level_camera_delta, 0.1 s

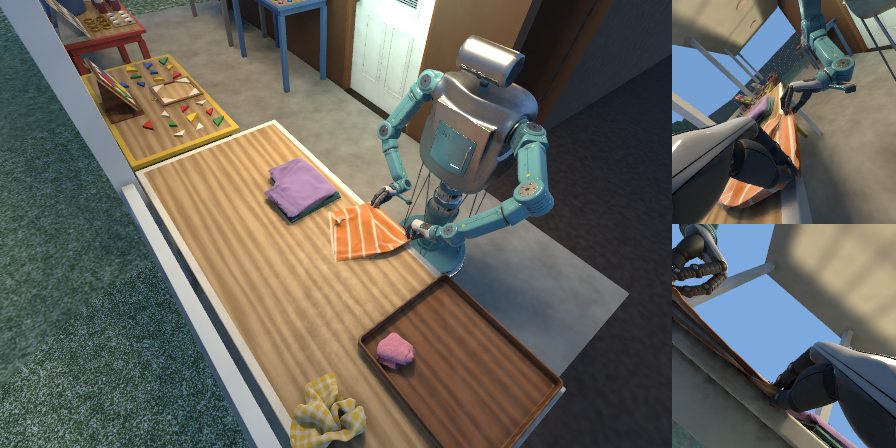R 222 1162 1075, -69 36 -63, -27 -93 -25, 0, tips 15 39 126, 22 53 126, 4 54 126. L 361 1137 881, -18 97 17, 70 25 -67, 0, tips 12 -42 124, 20 -41 122, 4 -53 127. Base. Camera 1970, 3 77 64, 100 -4 0

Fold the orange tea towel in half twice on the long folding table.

R496499505t500507497i499495498m500497499 L500500500t506471486i499512494m501514493 B500500500
